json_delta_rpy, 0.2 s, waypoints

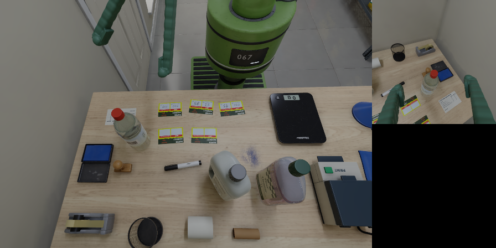R 464 -363 368, 47 -44 -77, -37 -89 27, 140. Camera 787 -214 681, -43 -6 -90, -2 100 -6

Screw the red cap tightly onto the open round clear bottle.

{"done": true}
